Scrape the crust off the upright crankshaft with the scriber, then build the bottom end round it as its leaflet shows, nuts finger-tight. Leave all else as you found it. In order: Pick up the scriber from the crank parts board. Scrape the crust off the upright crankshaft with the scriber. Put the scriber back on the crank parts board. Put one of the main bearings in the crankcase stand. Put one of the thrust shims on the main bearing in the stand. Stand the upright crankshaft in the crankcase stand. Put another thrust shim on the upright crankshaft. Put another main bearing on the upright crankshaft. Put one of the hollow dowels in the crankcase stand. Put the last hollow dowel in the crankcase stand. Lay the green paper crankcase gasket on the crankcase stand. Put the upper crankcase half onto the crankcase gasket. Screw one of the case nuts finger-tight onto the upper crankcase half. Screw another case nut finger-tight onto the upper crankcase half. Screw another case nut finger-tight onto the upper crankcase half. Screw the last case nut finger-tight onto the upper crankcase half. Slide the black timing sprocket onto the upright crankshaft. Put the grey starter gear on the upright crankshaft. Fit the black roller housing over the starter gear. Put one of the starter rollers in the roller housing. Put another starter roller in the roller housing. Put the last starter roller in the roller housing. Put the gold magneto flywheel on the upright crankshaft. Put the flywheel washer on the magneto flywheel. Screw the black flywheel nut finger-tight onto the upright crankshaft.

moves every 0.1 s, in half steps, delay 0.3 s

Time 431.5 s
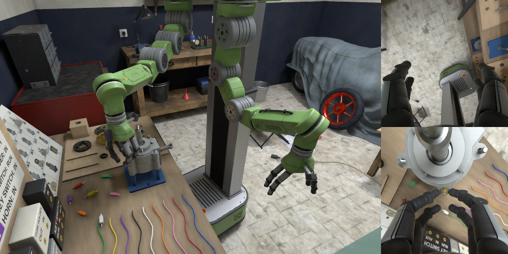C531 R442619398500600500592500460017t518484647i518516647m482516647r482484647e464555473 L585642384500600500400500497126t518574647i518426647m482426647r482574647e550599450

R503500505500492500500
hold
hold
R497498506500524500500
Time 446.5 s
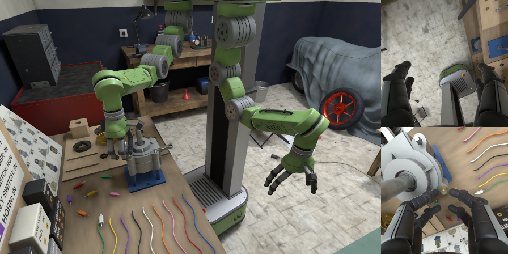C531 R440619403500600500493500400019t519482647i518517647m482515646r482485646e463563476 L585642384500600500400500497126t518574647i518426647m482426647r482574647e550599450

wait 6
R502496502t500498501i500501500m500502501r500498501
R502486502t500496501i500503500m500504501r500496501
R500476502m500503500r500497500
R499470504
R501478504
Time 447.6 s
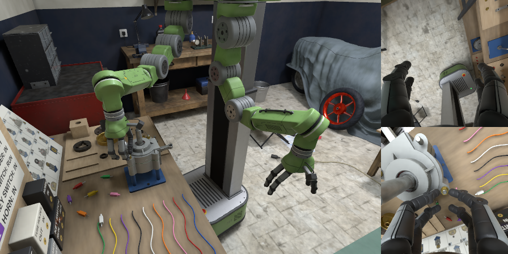C531 R440619403501600501493501400017t518484646i518516647m482516646r482484647e463562476 L585642384500600500400500497126t518574647i518426647m482426647r482574647e550599450

hold
hold
hold
R492488521500496500500
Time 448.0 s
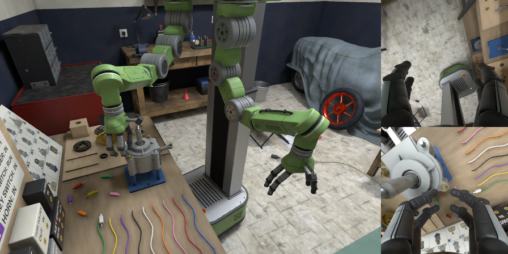C531 R440614403500600500493500400023t518480647i518519647m482519647r482481647e463562476 L585642384500600500400500497126t518574647i518426647m482426647r482574647e550599450

R484476544500492500500
R481474570498484500500
R484480589500478500500
R492496600502472500500
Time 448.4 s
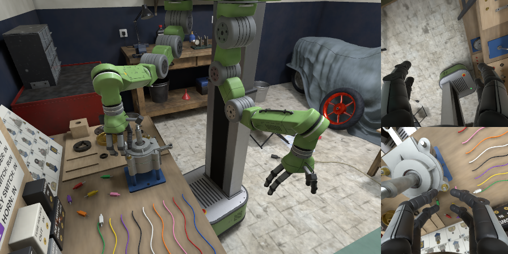C531 R439613404500600500494500400023t518480647i518519647m482519647r482481647e463563477 L585642384500600500400500497126t518574647i518426647m482426647r482574647e550599450

R499512606502470500500
R505528605502470500500
R508540601502470498500
R509550595504472499500
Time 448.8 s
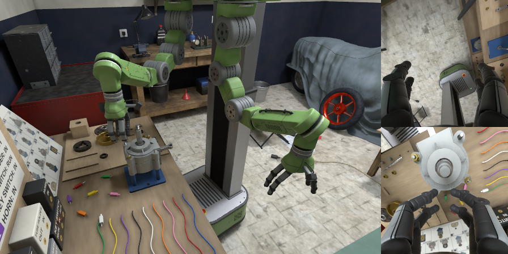C531 R436610420500600499509499400023t518480647i518519647m482519647r482481647e463573489 L585642384500600500400500497126t518574647i518426647m482426647r482574647e550599450

R510558591504476499500
R508562587502482500500
R509566585502486500500
R507572583
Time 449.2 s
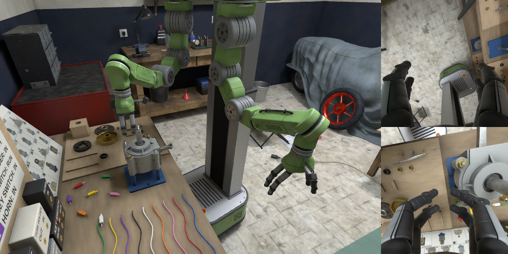C531 R437618441500600499529499404023t518480647i518519647m482519647r482481647e467583507 L585642384500600500400500497126t518574647i518426647m482426647r482574647e550599450

R506574578
R503572572
R503564562
R502554545
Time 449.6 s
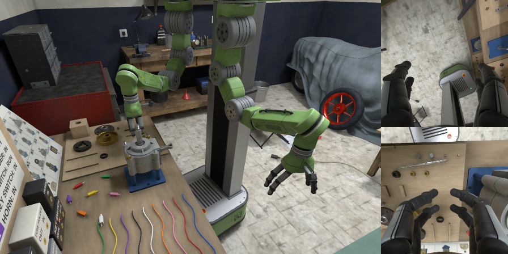C531 R439631458500600499539499408023t518480647i518519647m482519647r482481647e473594523 L585642384500600500400500497126t518574647i518426647m482426647r482574647e550599450

R503542529
R501522516
hold
hold
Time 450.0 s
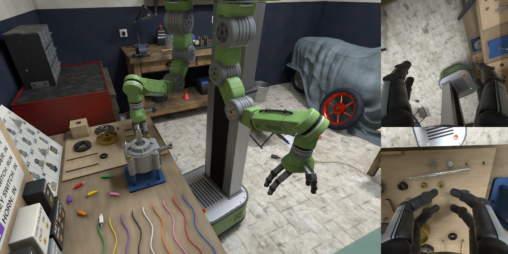C531 R439645470500600500539500408023t518480647i518519647m482519647r482481647e478602534 L585642384500600500400500497126t518574647i518426647m482426647r482574647e550599450

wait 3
R500500500
hold
hold
R500500502
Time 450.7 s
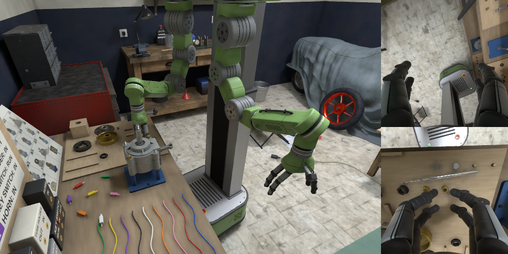C531 R440648472500600500539500408023t518480647i518519647m482519647r482481647e479604536 L585642384500600500400500497126t518574647i518426647m482426647r482574647e550599450

hold
R500502502
R500512502
R500522502
R500526500
R500520502
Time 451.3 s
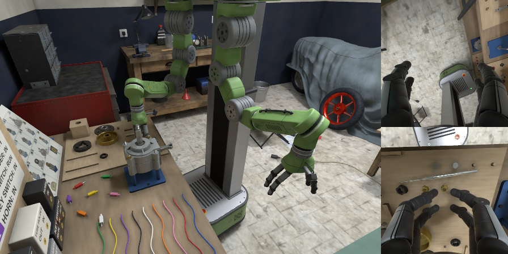C531 R439648472500600500539500408023t518480647i518519647m482519647r482481647e478604536 L585642384500600500400500497126t518574647i518426647m482426647r482574647e550599450

R500510502
hold
hold
Rt500504500i500497500m500497500r500503500
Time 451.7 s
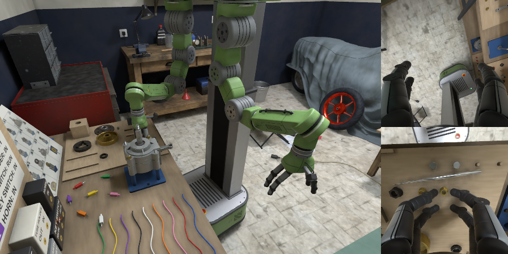C531 R439653471500600500539500408023t518480647i518519647m482519647r482481647e479605536 L585642384500600500400500497126t518574647i518426647m482426647r482574647e550599450

Rt500506500i500495500m500495500r500505500
Rt500506500i500495500r500505500
Rt500506500i500495500m500495500r500505500
Rt500506500i500495500m500495500r500505500
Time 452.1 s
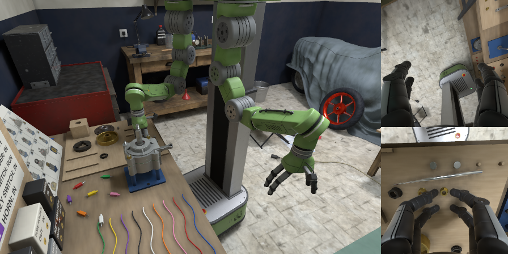C531 R439653472500600500539500408020t518482647i518518647m482518647r482482647e479605536 L585642384500600500400500497126t518574647i518426647m482426647r482574647e550599450

Rt500502499i500499500m500495500r500505500
Rm500495500r500505500
R500492502m500495500r500505500
R500480502m500495500r500505500
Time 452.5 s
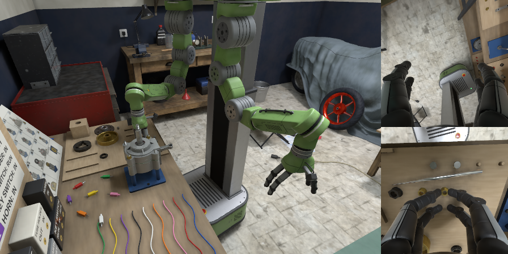C531 R439653472500600500539500408010t518488648i518514647m482512647r482489647e479605536 L585642384500600500400500497126t518574647i518426647m482426647r482574647e550599450

R500468502t500504499i500494498m500496498r500504498
R502464502t500508497i500487495m500491495r500509495
R502474502t500512495i500481492m500485492r500515492
R500488502
